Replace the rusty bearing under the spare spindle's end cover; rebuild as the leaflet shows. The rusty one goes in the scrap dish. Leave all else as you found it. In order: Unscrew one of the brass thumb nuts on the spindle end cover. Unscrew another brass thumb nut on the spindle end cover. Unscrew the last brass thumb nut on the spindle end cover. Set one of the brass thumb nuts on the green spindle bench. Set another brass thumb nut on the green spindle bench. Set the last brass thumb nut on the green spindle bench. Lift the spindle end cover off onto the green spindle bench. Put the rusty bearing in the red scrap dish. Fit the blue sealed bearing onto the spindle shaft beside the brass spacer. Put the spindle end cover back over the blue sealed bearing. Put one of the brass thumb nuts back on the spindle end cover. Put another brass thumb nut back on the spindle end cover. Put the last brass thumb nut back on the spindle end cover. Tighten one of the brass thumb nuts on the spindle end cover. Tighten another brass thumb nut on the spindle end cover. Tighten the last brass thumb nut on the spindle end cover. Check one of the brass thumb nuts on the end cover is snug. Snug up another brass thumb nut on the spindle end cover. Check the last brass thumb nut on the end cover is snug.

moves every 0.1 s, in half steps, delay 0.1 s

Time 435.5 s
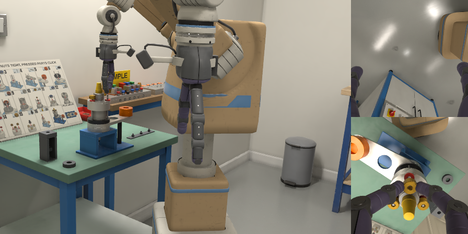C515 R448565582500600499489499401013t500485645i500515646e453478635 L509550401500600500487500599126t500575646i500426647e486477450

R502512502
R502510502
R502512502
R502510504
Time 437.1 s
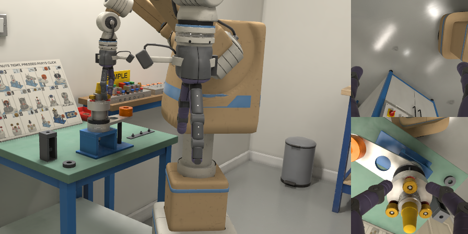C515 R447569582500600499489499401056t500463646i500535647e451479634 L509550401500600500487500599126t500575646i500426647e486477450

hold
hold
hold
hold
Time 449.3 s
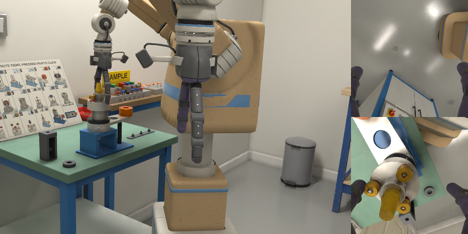C515 R445570578500600499541500409111t500433645i500560647e450481629 L509550401500600500487500599126t500575646i500426647e487477450

R514498479t500510502e504496478
R510498481t500512502
R512496499
R510496525t500507501
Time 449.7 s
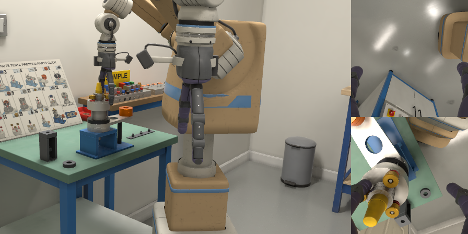C515 R447570575500600500540500408102t500441646i500560647e451480627 L509550401500600500487500599126t500575646i500426647e487477450

R486498545t500503500
R458498545t500496499
R445498506t500494499
R451496466
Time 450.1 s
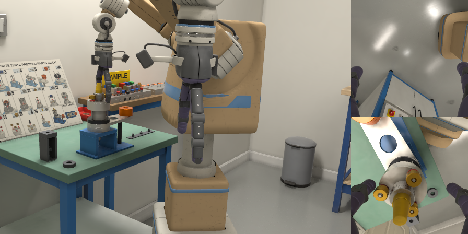C515 R442570582500600499540499409100t500443646i500560647e450481634 L509550401500600500487500599126t500575646i500426647e486477450

R481498460t500497500
R514498477
R526498500
R525498516
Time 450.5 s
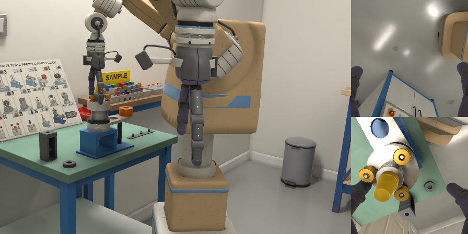C515 R439570576500600499541499409106t500438646i500560647e450481627 L509550401500600500487500599126t500575646i500426647e486477450

R531498519
R535498513t500504501
R532498499t500507501
R525498486t500509502
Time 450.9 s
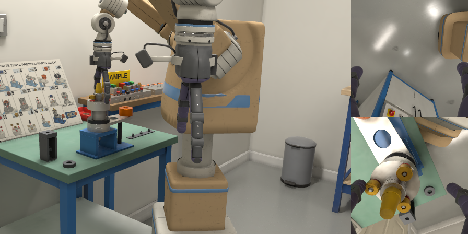C515 R444570578500600499541500409111t500433645i500560647e450481630 L509550401500600500487500599126t500575646i500426647e487477450

R518498479t500511502e504494478
R512496481t500512502
R512496499t500512502
R512498525t500505500
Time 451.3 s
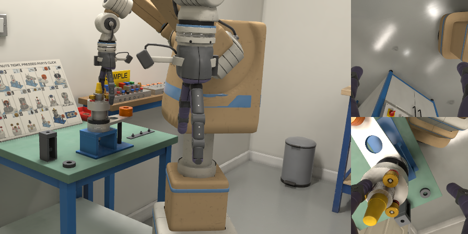C515 R447570575500600500540500408102t500441646i500560647e451480626 L509550401500600500487500599126t500575646i500426647e486477450

R488498545
R458498545t500496499
R443498507t500494500
R448500468
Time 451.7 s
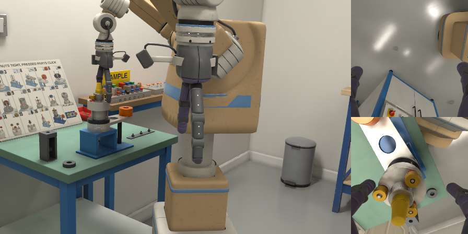C515 R442570582500600499540499409100t500443646i500560647e450481633 L509550401500600500487500599126t500575646i500426647e486477450

R481498460t500497500
R512496477
R526496500
R525498516
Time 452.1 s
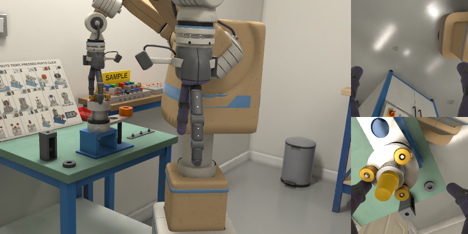C515 R439570576500600499541499409105t500438646i500560647e449481627 L509550401500600500487500599126t500575646i500426647e486477450

R531500519
R535498511t500504501
R532496497t500507501
R523496486t500509502
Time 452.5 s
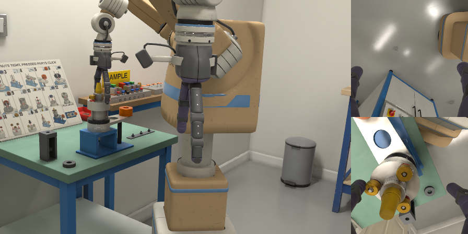C515 R445570578500600499541500409111t500432645i500560647e450481629 L509550401500600500487500599126t500575646i500426647e487477450

R518498479t500511502
R514498479t500512502
R512498499t500512502
R510498525
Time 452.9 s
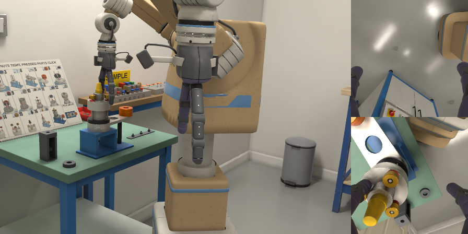C515 R447570575500600499540500408103t500441646i500560647e450481627 L509550401500600500487500599126t500575646i500426647e486477450

R487496543t500502500e503496536
R462496547t500496499e503498536
R467498533t500495499
Rt500495500
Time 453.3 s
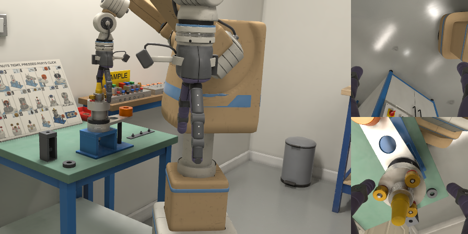C515 R443570583500600499540499409101t500443646i500560647e450481633 L509550401500600500487500599126t500575646i500426647e486477450

hold
Rt500499500
R498498498
R480498478
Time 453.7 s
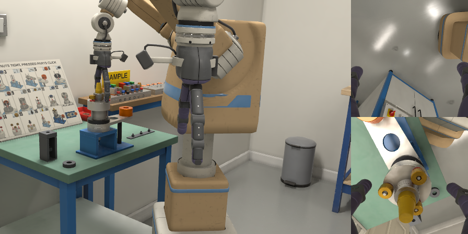C515 R442570583500600499540499409104t500439646i500560647e450481634 L509550401500600500487500599126t500575646i500426647e486477450

R465500459
R485500463
R512498479
R526496500
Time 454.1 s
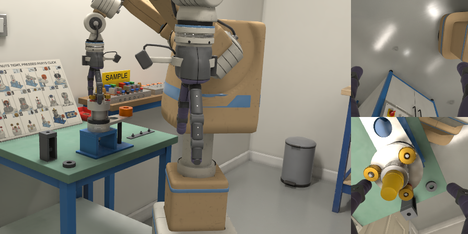C515 R439570576500600500540500409104t500439646i500560647e449482627 L508550401500600500487500599126t500575646i500426647e486477450

R525498514
R531498517
R535496511t500505501
R534498499t500508502
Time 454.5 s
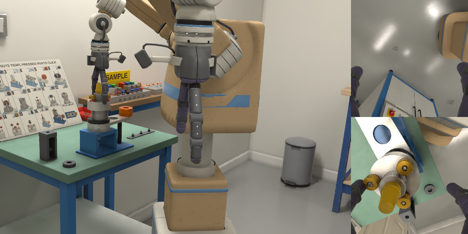C515 R443570578500600499541500409112t500431644i500560647e450481629 L508550401500600500487500599126t500575646i500426647e486477450

R525498486t500511502
R516498479t500512502
R512496481t500512502
R512496499t500512502
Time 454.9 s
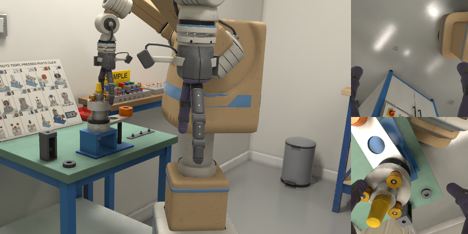C515 R447570576500600500540500408107t500436645i500560647e450481627 L509550401500600500487500599126t500575646i500426647e486477450

R512498525500498500500t500504501
R488498545
R458498547t500496500
R443498509t500495499e498504498
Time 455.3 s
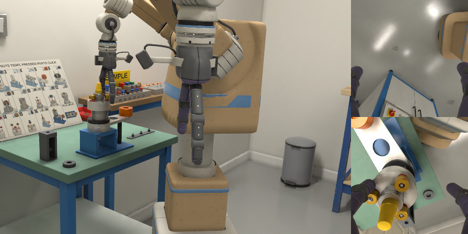C515 R444570582500600499541499409100t500444647i500560647e449482633 L509550401500600500487500599126t500575646i500426647e486477450

R448498470
R481496460
R514498477
R526498502
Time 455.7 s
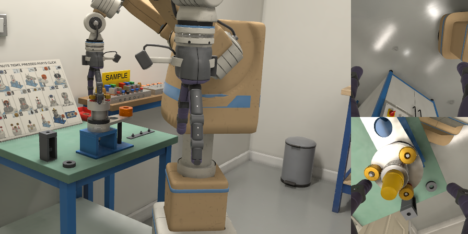C515 R439570576500600500541500409104t500439646i500560647e449482627 L508550401500600500487500599126t500575646i500426647e487477450

R525498516
R531498519
R537498513
R536498501t500507502
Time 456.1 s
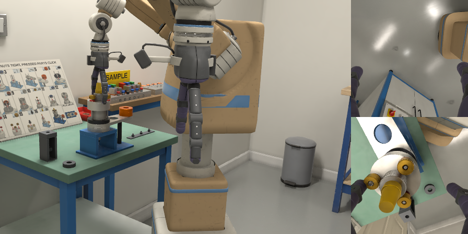C515 R443570578500600500542500409111t500433645i500560647e450481630 L508550401500600500487500599126t500575646i500426647e487477450

R525498486t500509502
R516498479t500509502
R512498481t500511502
R512498501t500509501
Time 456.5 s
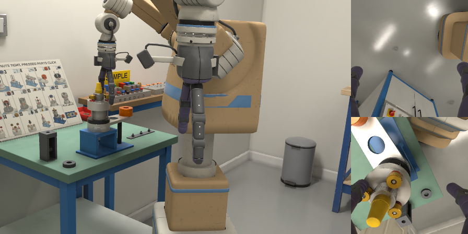C515 R447570576500600500540500409106t500438646i500560647e450481627 L509550401500600500487500599126t500575646i500426647e487477450

R512498527t500503500
R486498545t500501500
R458498549500498500500t500496500
R456498529500484500500
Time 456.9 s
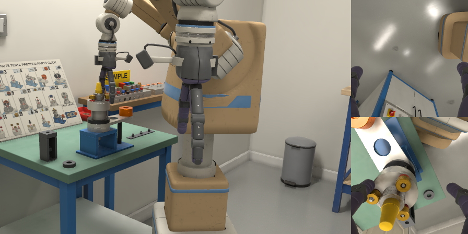C515 R444570582500600499541499409101t500443647i500560647e449482634 L509550401500600500487500599126t500575646i500426647e486477450

R469498510500466500500t500496499e502496498
R488498499500446500500e505490490
R498496500500428502500
R504496502500418502500
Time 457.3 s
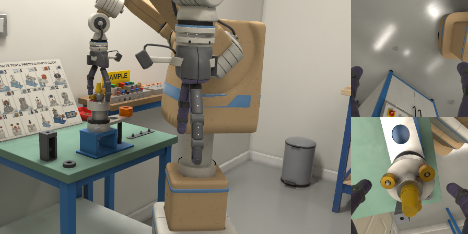C515 R440570583500600499572499430104t500439646i500560647e450481634 L509550401500600500487500599126t500575646i500426647e486477450

R504498504500418500500
R502498502500418500500
R502498500500422500500
R502498502500452500500e507492493
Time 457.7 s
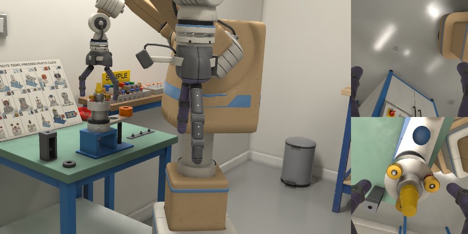C515 R440570583501600500597499475105t500439646i500560647e451480634 L509550401500600500487500599126t500575646i500426647e486477450

R502498502500480500500
hold
hold
R488498525
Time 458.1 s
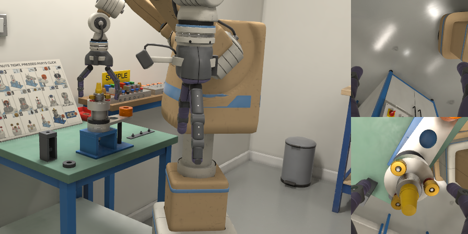C515 R440570583501600500600499490105t500439646i500560647e452479633 L509550401500600500487500599126t500575646i500426647e486477450

R475498542
R472498530
R478498500
R489498483
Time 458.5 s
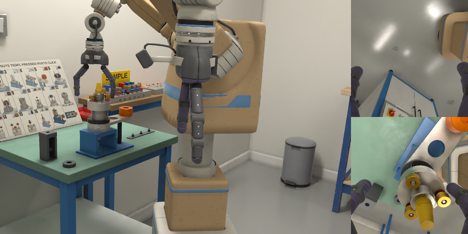C515 R434570587501600500599499490105t500439646i500560647e451480636 L509550401500600500487500599126t500575646i500426647e486477450

R500498476
R500498470
R494498469i500494501
R486496479i500491502
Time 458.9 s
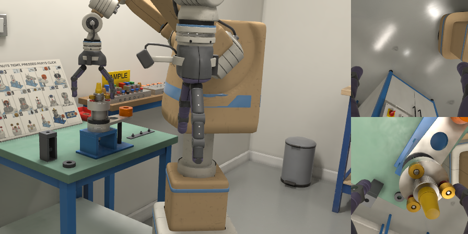C515 R434570582501600500600499491113t500439646i500568645e451480631 L509550401500600500487500599126t500575646i500426647e486477450

R479496490i500489502
R478498502i500488503
R482498505i500486503
R498498494500500502500i500487503
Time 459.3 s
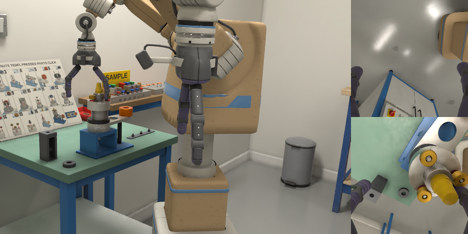C515 R429570580501600500599499489105t500439646i500560647e450481629 L508550401500600500487500599126t500575646i500426647e486477450

R520500482
R545498494i500496501
R561498521i500504499
R536498553i500506499
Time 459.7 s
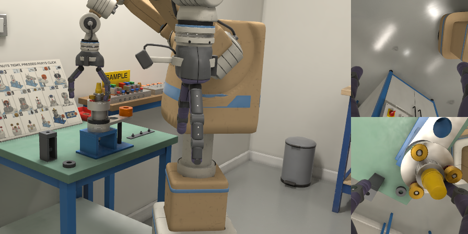C515 R435570579500600500599500490098t500439646i500554648e450480627 L508550401500600500487500599126t500575646i500426647e486477450

R501498566e508496553
R479500542
R478498504
R487498481
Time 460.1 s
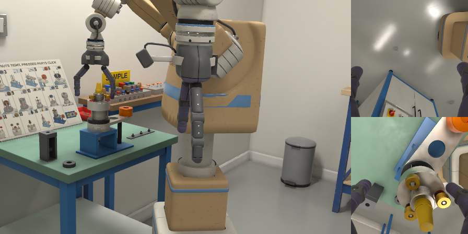C515 R434570587501600500599499490104t500439646i500559647e451480636 L508550401500600500487500599126t500575646i500426647e486477450

R500496476
R500496472
R494496471
R484496479i500492501
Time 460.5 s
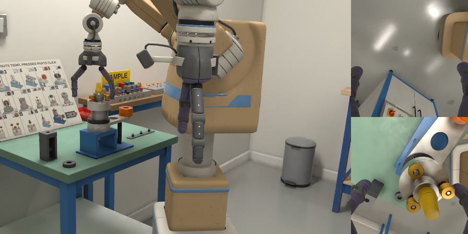C515 R434570583501600500600499491112t500439646i500568645e451480632 L509550401500600500487500599126t500575646i500426647e487477450

R479496490i500489502
R478496502i500488502
R482496505i500487502
R496498494i500487502
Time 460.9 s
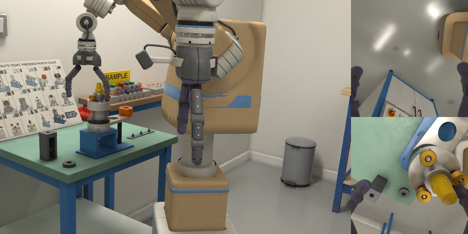C515 R430570580501600500599499489108t500439646i500564646e450481629 L509550401500600500487500599126t500575646i500426647e486477450

R517500483i500493501
R545498494i500496501
R559498521i500504500
R534496553i500506499
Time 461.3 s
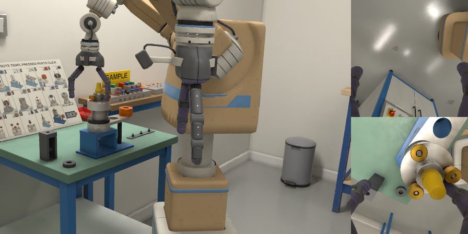C515 R436570580500600500599500490099t500439646i500555647e450480630 L509550401500600500487500599126t500575646i500426647e486477450

R499498566e508498553
R479500540
R478498504
R489496481i500501500
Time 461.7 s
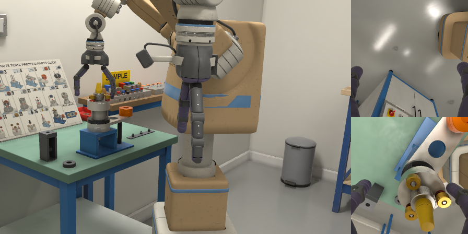C515 R434570587501600500599499490104t500439646i500560646e451480636 L508550401500600500487500599126t500575646i500426647e487477450

R500498478
R500498472
R494496471i500494502
R486496479i500491502
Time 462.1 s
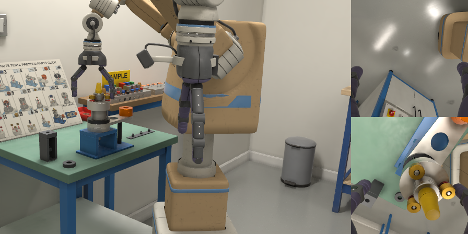C515 R434570583501600500600499491113t500439646i500568645e451480633 L509550401500600500487500599126t500575646i500426647e487477450

R479498488i500488503
R476498500i500486503
R480498504i500485503
R498498494i500486503
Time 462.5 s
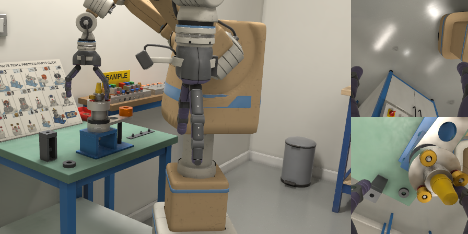C515 R429570580501600500599499489105t500439646i500560647e450481629 L508550401500600500487500599126t500575646i500426647e486477450

R522498482i500493501
R547496494i500496501
R561496515i500504499
R544498522i500506499
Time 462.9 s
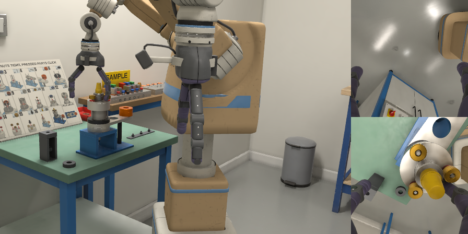C515 R437570579500600500599500490099t500439646i500554648e450480630 L509550401500600500487500599126t500575646i500426647e487477450

Ri500506499
R504498502
hold
hold
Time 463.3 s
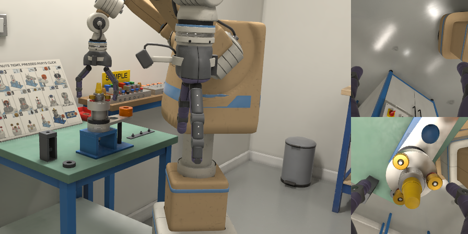C515 R439570580500600500599500490104t500439646i500560647e451480631 L508550401500600500487500599126t500575646i500426647e486477450

R491498535e504496524
R481496561
R477498542
R477498508
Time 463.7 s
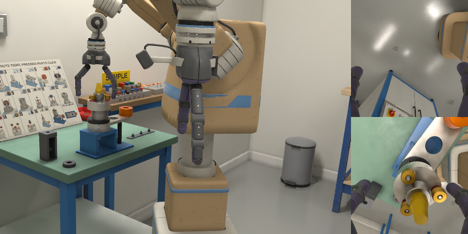C515 R435570588500600499599500490104t500439646i500560647e451480637 L509550401500600500487500599126t500575646i500426647e486477450

R489498483
R502498476
R500498470i500499500
R494496469i500495501
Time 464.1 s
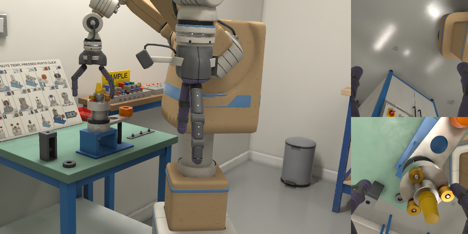C515 R434570584501600500600499491112t500439646i500567645e451480633 L509550401500600500487500599126t500575646i500426647e487477450

R486496479i500491501
R479498490i500489502
R478498502i500488502
R482498505i500486503
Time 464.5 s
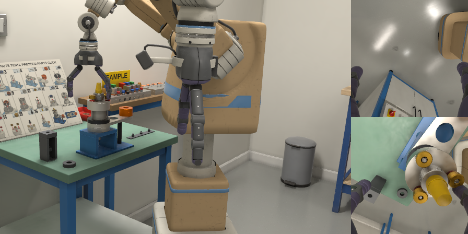C515 R431570580501600500599499490112t500439646i500567645e450481629 L509550401500600500487500599126t500575646i500426647e486477450

R496500494i500486503
R519500483
R545498494i500496501
R559498519i500504499
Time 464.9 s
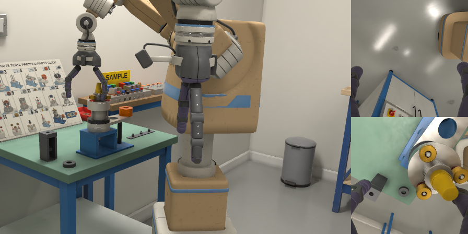C515 R431570578500600500599500489099t500439646i500554648e450481627 L508550401500600500487500599126t500575646i500426647e486477450

R536498551i500506499
R501498566i500506499e508496553
R479498540
R476498504
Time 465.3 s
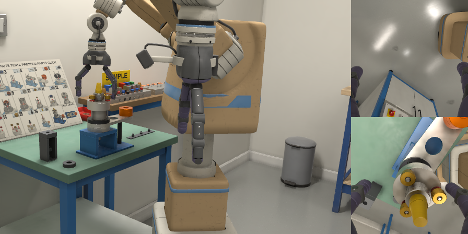C515 R436570588500600500599500490104t500439646i500559647e451480636 L509550401500600500487500599126t500575646i500426647e486477450

R489496483
R500496476
R500496472
R494496469i500495501
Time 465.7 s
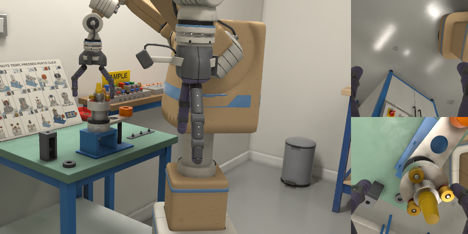C515 R434570585501600500600499491111t500439646i500566646e451480634 L509550401500600500487500599126t500575646i500426647e486477450

R486496479i500492502
R479498490i500489502
R478498500i500488502
R480498504i500486502
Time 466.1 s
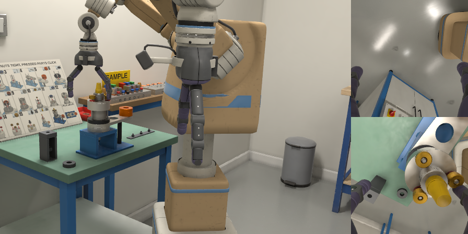C515 R430570580501600500599499490111t500439646i500566645e450481629 L509550401500600500487500599126t500575646i500426647e486477450

R496498494i500487502
R520498482i500494501
R547498494
R561498521i500504500
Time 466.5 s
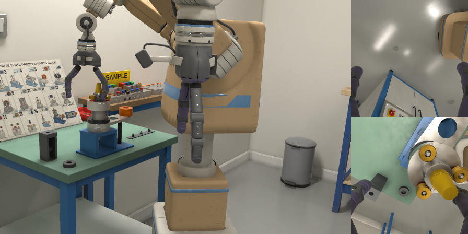C515 R433570578500600500599500490099t500439646i500555647e450481628 L508550401500600500487500599126t500575646i500426647e486477450

R536498551i500505500
R499498566
R477496540i500503499
R476496504e501498490
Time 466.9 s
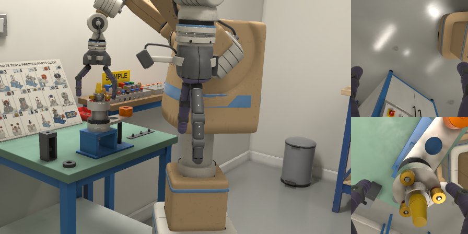C515 R435570588500600499599500490104t500439646i500559647e451481638 L509550402500600500487500599126t500575646i500426647e486477450

R487498481
R500498476
R500496470i500498501
R494496471i500494502
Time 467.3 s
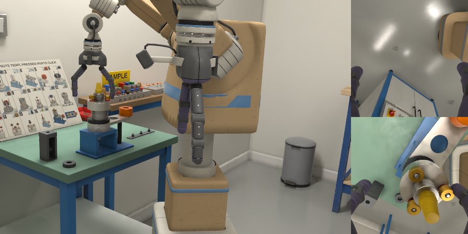C515 R434570584501600500600499491112t500439646i500567645e450481632 L509550401500600500487500599126t500575646i500426647e487477450

R485496481i500491502
R481498492i500489503
R478498502i500488503
R482498505i500486503
